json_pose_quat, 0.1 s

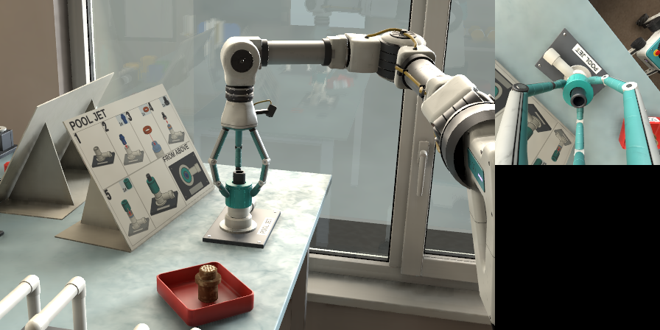R 507 -462 98, 0 0 -100, -13 99 0, 52, tips 0 -32 198, 32 12 199, -24 21 198. Base. Camera 334 989 638, 10 -94 -31, -99 -11 2
{"arm": {"position": [0.507, -0.462, 0.098], "rotation": [0.000, 0.063, -0.998, -0.001], "gripper": 0.052, "thumb": [0.000, -0.032, 0.198], "index": [0.032, 0.012, 0.199], "middle": [-0.024, 0.021, 0.198]}, "base": [0.000, 0.000, 0.000]}

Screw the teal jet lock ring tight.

{"arm": {"position": [0.505, -0.462, 0.099], "rotation": [0.000, 0.053, -0.999, -0.001], "gripper": 0.053, "thumb": [0.000, -0.033, 0.198], "index": [0.033, 0.014, 0.199], "middle": [-0.025, 0.021, 0.198]}}
